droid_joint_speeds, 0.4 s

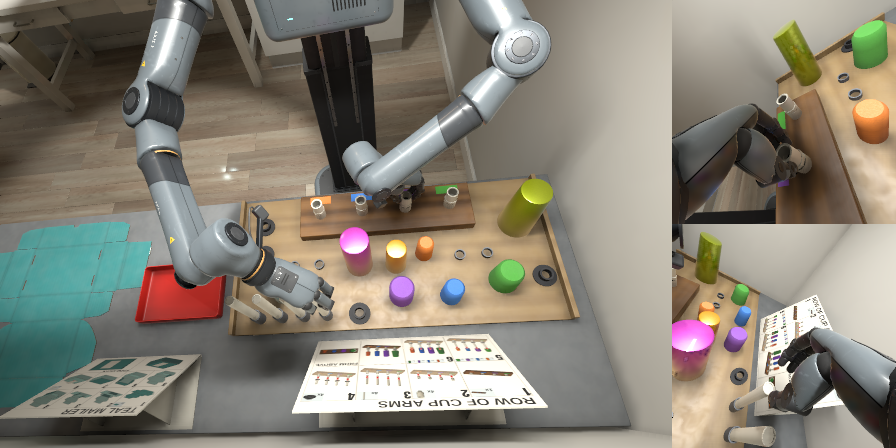R joints 50 41 -45 61 -91 58 132, 653 -107 260, 0 1 -100, 49 87 1, 40, tips 17 19 123, 26 75 125, 6 75 125, -13 40 67. L joints 57 36 -88 89 -119 101 -4, 382 135 110, 1 -1 -100, 26 -97 1, 21, tips 17 -26 124, 25 -65 125, 6 -63 124, -13 -42 57. Torso joints 820. Base. Camera 848 23 948, -44 -9 -89, 8 99 -14

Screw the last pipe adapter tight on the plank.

[0.00, 0.00, 0.00, 0.00, 0.00, 0.00, 0.00, 0.59, 0.000, 0.000, 0.000, 0.000, 0.000, 0.000, 0.000, 0.000, 0.000, 0.000, 0.000, 0.000, 0.37, 0.18, -0.59, 0.73, -0.82, -0.44, -1.03, 0.93, 0.000, 0.000, 0.000, 0.000, 0.000, 0.000, 0.000, 0.000, 0.000, 0.000, 0.000, 0.000, 0.000, 0.000, 0.000, 0.000]
